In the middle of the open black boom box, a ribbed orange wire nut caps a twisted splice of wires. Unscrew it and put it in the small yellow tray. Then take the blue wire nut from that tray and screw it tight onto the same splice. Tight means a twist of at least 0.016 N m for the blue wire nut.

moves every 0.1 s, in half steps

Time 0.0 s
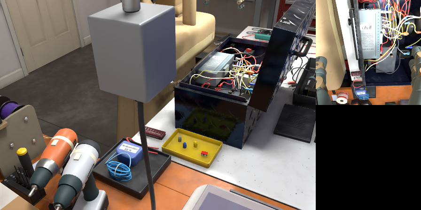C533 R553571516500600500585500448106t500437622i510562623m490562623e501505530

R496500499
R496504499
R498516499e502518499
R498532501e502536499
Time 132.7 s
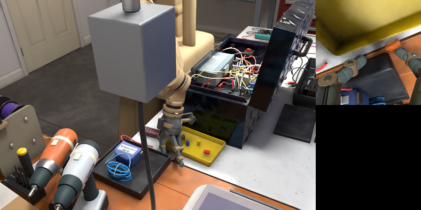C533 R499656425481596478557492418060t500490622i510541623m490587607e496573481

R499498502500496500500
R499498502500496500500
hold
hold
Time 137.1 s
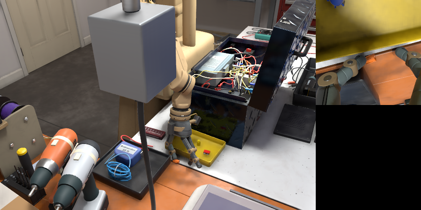C533 R508657420491596472573487433060t500490622i510541623m490587607e498577481

R500500494494500502500t500501499
R499498496
Rt500499501
Rt500499501
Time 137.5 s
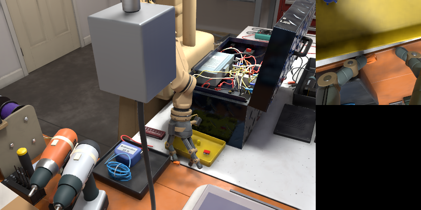C533 R508656419490595470573487433060t500490621i510541623m490587607e498578481

hold
hold
hold
hold
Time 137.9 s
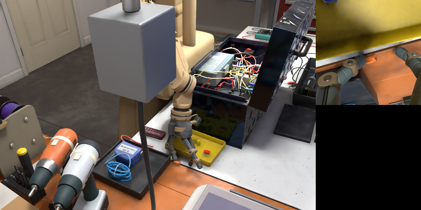C533 R508656419490595470573487433060t500490622i510541623m490587607e498578481

R496500501499514496500
R496500501496526493500
R496498501495532491500
R494498502495534491500t500502499
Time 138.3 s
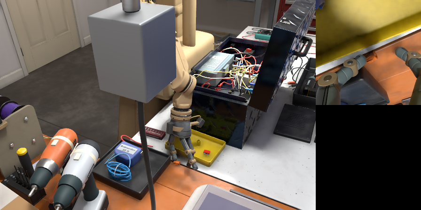C533 R507656419489595470561482423060t500490622i510541623m490587607e498577481

R494500500496534493500t500501500
R496500499496534493500t500499500
R496498501494534493500t500499500
R494498502494534493500
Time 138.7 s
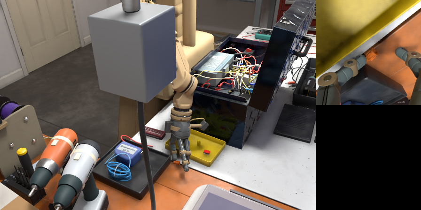C533 R506656419486594469534476409060t500490622i510541623m490587607e498578481

R496498499495534495500
R496500499498532499500
R496500501499520498500
hold
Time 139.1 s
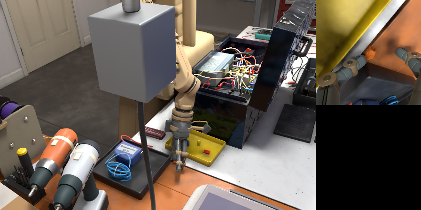C533 R506656419482594471516474405060t500490622i510541623m490587607e499582482

hold
hold
Ri500488500
R499500502i500489500
Ri500489500
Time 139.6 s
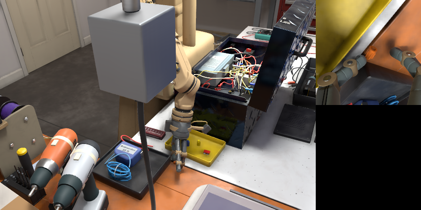C533 R506656419482594471516474405056t500490622i510533623m490587607e499581482

Ri500491500
Ri500491500
Ri500492500
Rt500500501i500492500
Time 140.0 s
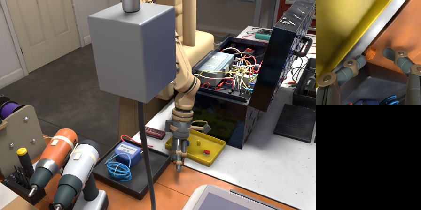C533 R506656419482594471516474405051t500490622i510524623m490587607e499581482

Ri500495500
hold
Rt500500499
Rt500502498
hold
Rt500500499i500497500
Rt500499501
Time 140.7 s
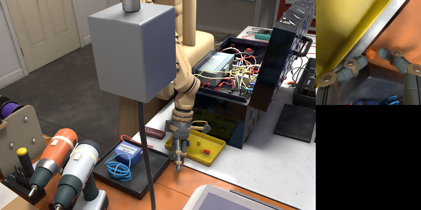C533 R506656419482594471516474405047t500491620i510519623m490587607e499581482

hold
hold
hold
hold
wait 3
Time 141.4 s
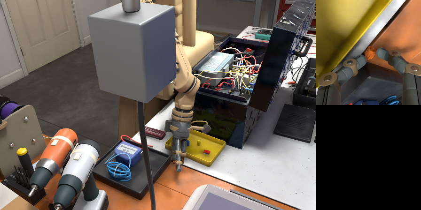C533 R506656419482594471516474405048t500490622i510517623m490587607e499581482

hold
R498498501501490504500
R501500502504480505500
R501500502506478507500
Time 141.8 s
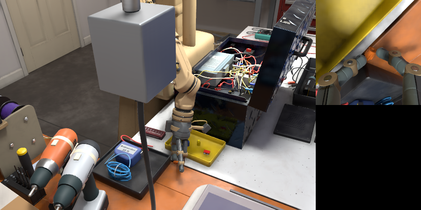C533 R506656419483594471524475406048t500490622i510517623m490587607e499581482

R499500502506478507500
R499500504504478507500
R499500504502478508500
R499500504502476508500
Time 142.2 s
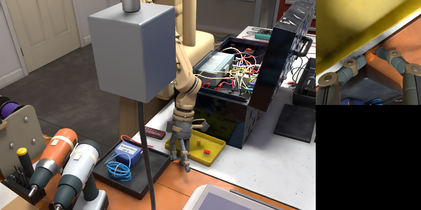C533 R507656419482594470543480412048t500490622i510517623m490587607e500581482

R499500504502474508500t500501499
R499500504502472508500
R499498502502472506500
R499498502503474503500
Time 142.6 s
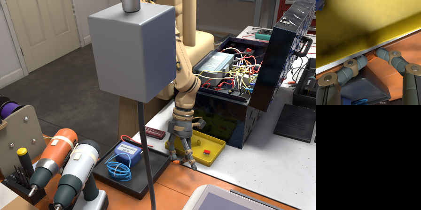C533 R507656420483593468561484423047t500492621i510517623m490587607e500578482

R499500504502476501500
R499500504500484500500
hold
R496500501
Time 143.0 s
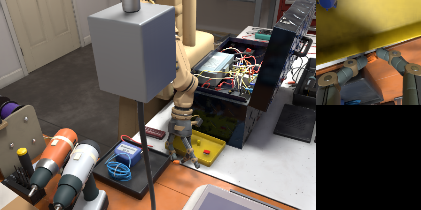C533 R507656420486593467569485429046t500492621i510517623m490587607e499575482

hold
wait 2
Ri500508500
hold
Ri500508500
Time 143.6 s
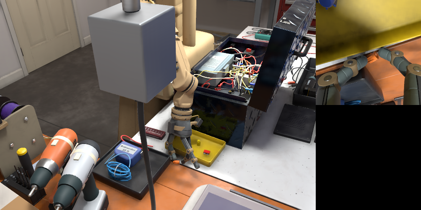C533 R507657420486593467568485429049t500492621i510521623m490587607e499576482

Ri500505500
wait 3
Rt500499501
hold
hold
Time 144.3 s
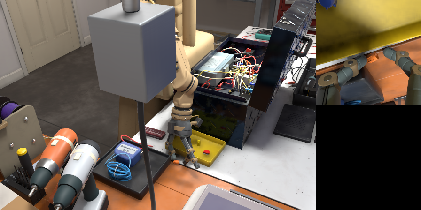C533 R507657420486593467568485429052t500491622i510526623m490587607e499576482

R500498500503512495500
R500498500506524490500
R498498499504528486500
R496498499503528487500t500499500
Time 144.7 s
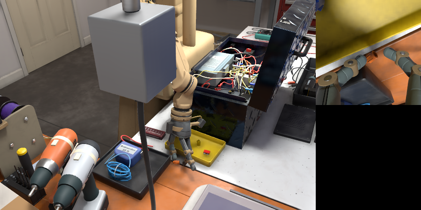C533 R507656420488595472554483418052t500490622i510526623m490587607e498579481

R496498499503530487500
R496500499503530487500
R496500499503528487500
R496498499501526487500
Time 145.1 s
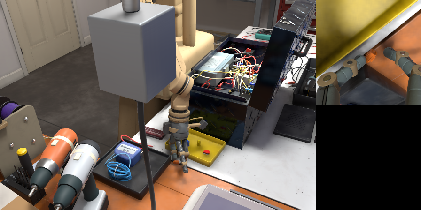C533 R507656419492597476533480408053t500490622i510526623m490587607e497582481

R496498501498528486500
R494500502498528486500
R494500502498528486500
R496498501499526488500
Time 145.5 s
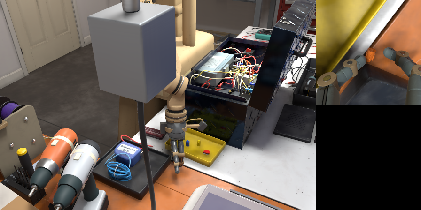C533 R506656419497597476510477403053t500490622i510526623m490587607e495581480

R496498501501526489500
R496498501501526489500
R496500501500516494500
hold
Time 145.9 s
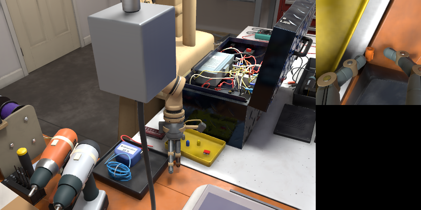C533 R506656419499597477495477403053t500490622i510526623m490587607e494581480

hold
Ri500492500
Ri500493500
Ri500493500
Ri500492500
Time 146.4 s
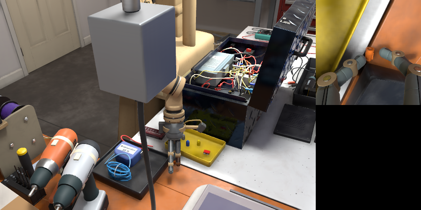C533 R506656419499597477495477403050t500490622i510520623m490587607e494581480

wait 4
Rt500501500
hold
hold
Ri500498500
hold
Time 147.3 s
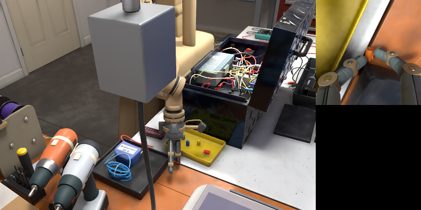C533 R506656419499597477495477403046t500491622i510514623m490587607e494581480

Ri500499500
hold
hold
hold
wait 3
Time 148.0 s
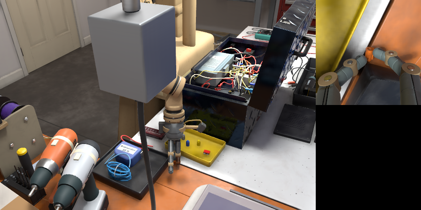C533 R506656419499597477495477403045t500491622i510512623m490587607e494581480

R499500502501492504500
R499500502500482508500
R499500504498476509500
R499500504498474509500i500499500
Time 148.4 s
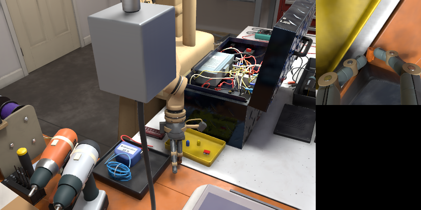C533 R506656419497597477510477403046t500491622i510514624m490587607e495580480

R499500504500474508500i500497499
R499500504500474508500i500495499
R498500507500474508500i500493498
R498502507500472508500i500491497
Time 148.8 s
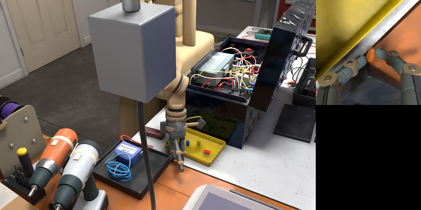C533 R506656420495597475530478407046t500491622i510514624m490587607e495578480

R497504505500470506500i500489496
R497504505500472506500t500501499i500490496
R497504505501484504500t500503498
Rt500503497
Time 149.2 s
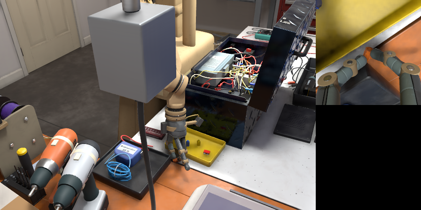C533 R506656420496597474545479413042t500491621i510508621m490587607e495576480

Rt500504497
R499500502500500500500t500504497
Rt500505497
Rt500505497
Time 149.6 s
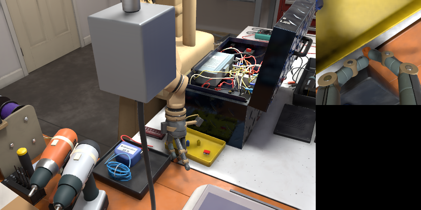C533 R506656420496597474545479413040t500493619i510507620m490587607e495576480

R496500501500498500500
R496500501499486502500t500502499
R497500503499474502500t500502498
R497502503497470503500
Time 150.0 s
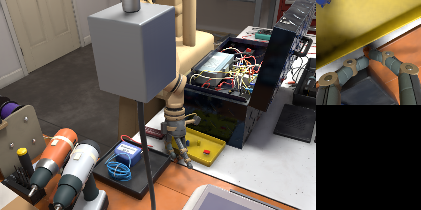C533 R506656420498596473557479420040t500494618i510507621m490587607e495575480

R497502503497470505500t500501498
R497500503499468504500
R497502503499468502500t500501498
R495502504499468502500
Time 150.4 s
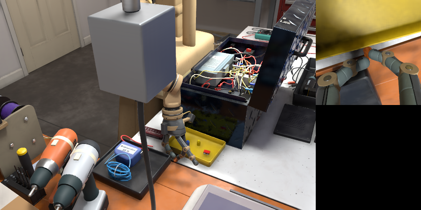C533 R506656421502596471574479436039t500494616i510507620m490587607e494572480

R495502504499470502500t500502500
R496502501499482502500t500503499
Rt500501500
hold
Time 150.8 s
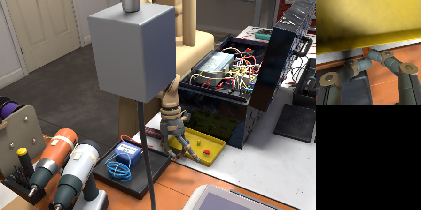C533 R505656421504595470581480445036t500497615i510506620m490587607e493571480

hold
R496498501
R497496503502500499500t500500499
R498492501
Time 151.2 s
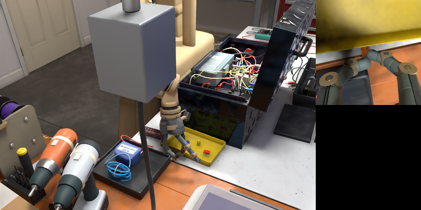C533 R505656421504596471581480445036t500496615i510504619m490587607e493571480

R498486501
R498480501
R498478501501502502500
R499478498501508510500
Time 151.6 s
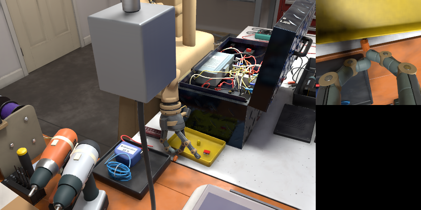C533 R505651421502596471581482444036t500496615i510504619m490587607e493568481

R499480496499514519500
R499482496500518523500t500501499
R499484496500518523500
R497490497500510515500
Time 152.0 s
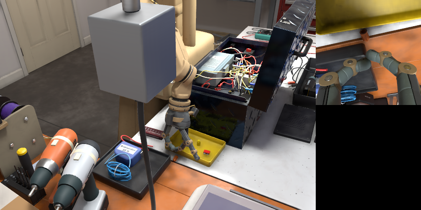C533 R505648420485595472576493435036t500496614i510504619m490587607e498571482

R498496499t500501499
hold
hold
Rt500499501i500502501m500499501
Rt500486508i500516506m500494505
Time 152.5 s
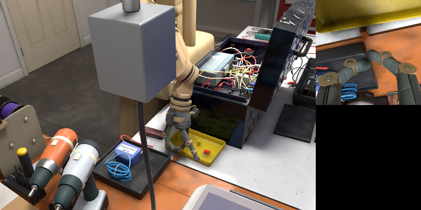C533 R505648420483595472575495435036t500496615i510505620m490587608e498572482

Rt500463513i500532508m500485511
Rt500451509i500550504m500479514
Rt500456501i500546498m500481511
Rt500469496
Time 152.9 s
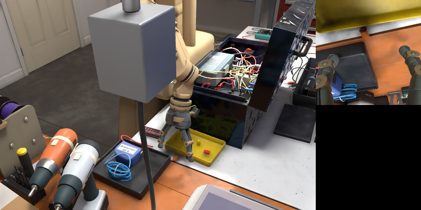C533 R505648420483595472575495435099t500447625i510553626m490567621e498572482

Rt500484496i500516496
hold
hold
Rt500505499i500493500m500493500
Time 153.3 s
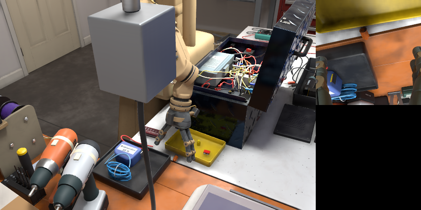C533 R505648420483595472575495435106t500436623i510563623m490564623e498572482

Rt500511499i500488500m500488500
Rt500511499i500488500m500488500
Rt500510500i500489500m500488500
Rt500508500i500489498m500488498
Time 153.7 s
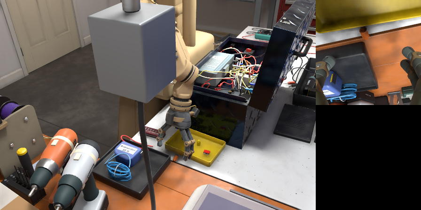C533 R505648420483595472575495435085t500449622i510548623m490548623e498572482

Rt500507500i500489495m500488494
Rt500506500i500488491m500487490
Rt500506497i500488487m500488488
Rt500507494i500489490m500489491
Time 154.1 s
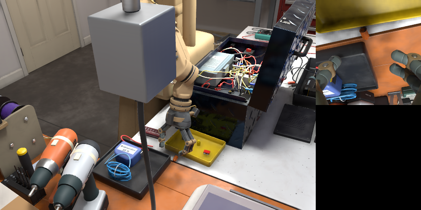C533 R505648420483595472575495435061t500457621i510532613m490532612e498572482

Rt500508491i500490494m500490495
Rt500510488i500490498m500490498
Rt500510490i500489499m500489499
Rt500509494i500495499m500495499
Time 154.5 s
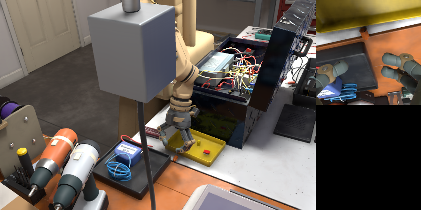C533 R505648420483595472575495435037t500469609i510521609m490520609e498572482

Rt500507498i500495500m500495500
Rt500506500i500497500m500497500
Rt500508500i500497500
hold
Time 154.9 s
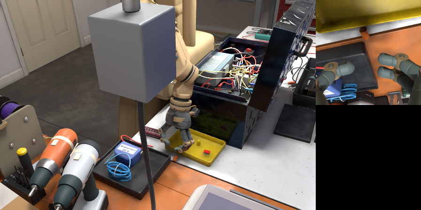C533 R505648420483595472575495435026t500478608i510517609m490517609e498572482

Rt500505500
Rt500504500
Rt500500499i500498499m500498499
Rt500505497i500494498m500494498
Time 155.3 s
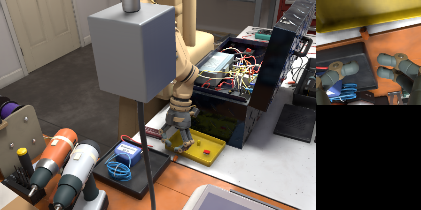C533 R505648420483595472575495435021t500481608i510516609m490516609e498572482

Rt500501500i500499500m500499500
Ri500501501m500501501
Rm500503501
hold
hold
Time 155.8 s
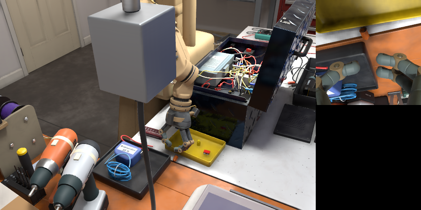C533 R505648420483595472575495435020t500483608i510516609m490516609e498572482

hold
R499502502
R499514502
R499530504
R499536504502498499500
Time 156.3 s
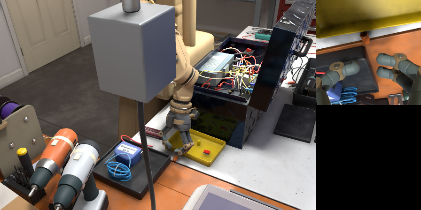C533 R505651420483595472575495435020t500483608i510516609m490516609e499575482

R501534502
R499528502
R499522502
R498516501
